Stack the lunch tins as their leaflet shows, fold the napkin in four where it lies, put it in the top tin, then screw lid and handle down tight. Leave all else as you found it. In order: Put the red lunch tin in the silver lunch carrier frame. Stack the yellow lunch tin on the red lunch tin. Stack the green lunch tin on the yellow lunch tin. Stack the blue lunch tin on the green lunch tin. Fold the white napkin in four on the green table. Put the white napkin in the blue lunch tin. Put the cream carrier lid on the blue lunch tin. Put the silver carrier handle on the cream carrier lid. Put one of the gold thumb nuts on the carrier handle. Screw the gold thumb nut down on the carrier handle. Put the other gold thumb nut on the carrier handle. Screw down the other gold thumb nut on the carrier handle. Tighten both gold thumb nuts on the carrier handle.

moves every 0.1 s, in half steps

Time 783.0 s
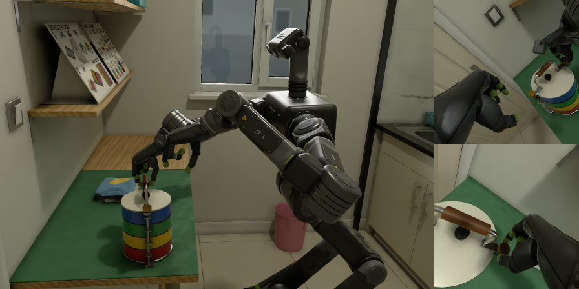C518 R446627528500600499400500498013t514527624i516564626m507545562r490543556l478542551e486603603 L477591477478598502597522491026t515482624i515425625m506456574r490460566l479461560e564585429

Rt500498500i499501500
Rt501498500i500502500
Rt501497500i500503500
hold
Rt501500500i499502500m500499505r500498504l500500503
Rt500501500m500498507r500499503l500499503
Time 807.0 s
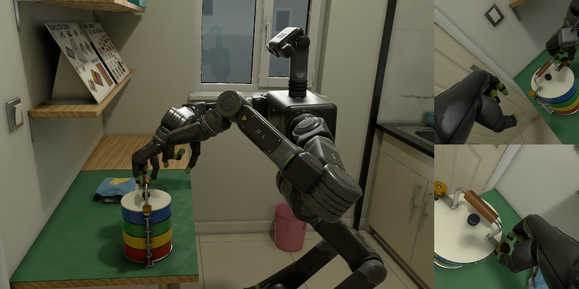C518 R446626528500600500408499461010t515529624i515564625m506544570r490540562l479539556e481589616 L477591477478598502597522491026t515482624i515425625m506456574r490460566l479461560e565585429

Rt502516495i503483494m500500497
Rt503519494i504480493m500500497r500500497l500500498
Rt503522493i504478492m500500497l500500498
Rt503520494i503480493m500500497r500501497l500500498
Rt502513497i501487496m500500497l500501498
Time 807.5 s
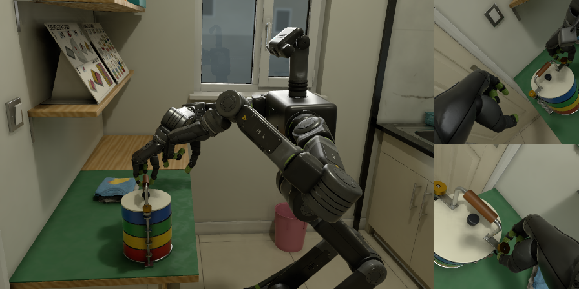C518 R446626528500600500408499461010t515529624i516564626m506544565r490541558l479540553e481589616 L477591477478598502597522491026t515482624i515425625m506456574r490460566l479461560e564585429

Rm500500497r500501498
Rm500501498r499501499l500501499
Rl500501499
hold
Ri501487496r500501499l500501499
hold
R502496502500504500500
R502496502500508500500
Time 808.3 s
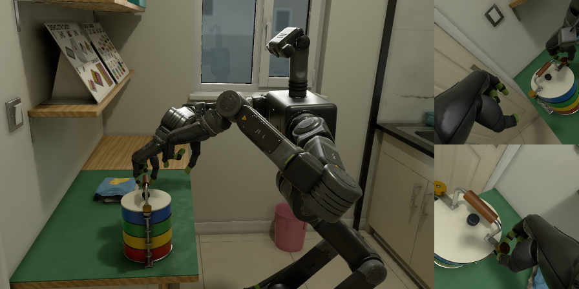C518 R446626528500600500407500462011t515529625i516564626m506545563r490542556l478542551e481589616 L477591477478598502597522491026t515482624i515425625m506456574r490460566l479461560e565585429

R502496502500512500500
R502496502500514500500
R502496502500514500500
R502496502500514502500
R503496504500516502500
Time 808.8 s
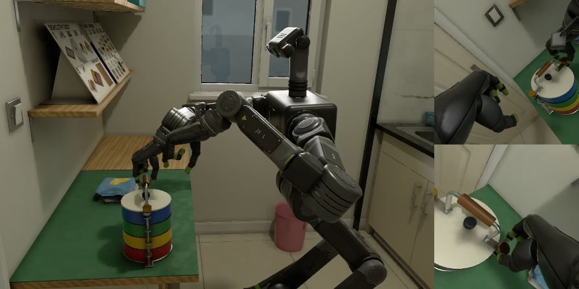C518 R446626528500600500404500473011t515529625i516564626m506545563r490542556l478542551e481589613 L477591477478598502597522491026t515482624i515425625m506456574r490460566l479461560e565585429

R503496504500516500500
R504496502500514500500
R504498502500514500500
R504498500500514500500
R504496502500516500500t504514496i502485496r500501500
